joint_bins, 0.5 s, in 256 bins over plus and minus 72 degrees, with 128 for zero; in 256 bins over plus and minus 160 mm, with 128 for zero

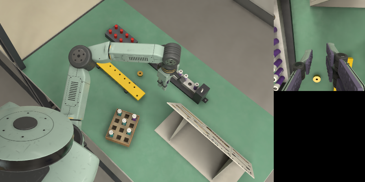R joints -30 108 77 94 71 101 34, 704 -173 135, 1 0 -100, -98 20 -1, 25. Torso joints 611. Base. Camera 76 -358 1367, 38 20 -90, 52 -85 3

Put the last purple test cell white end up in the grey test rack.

102 130 116 170 115 121 86 54 128 128 128 128
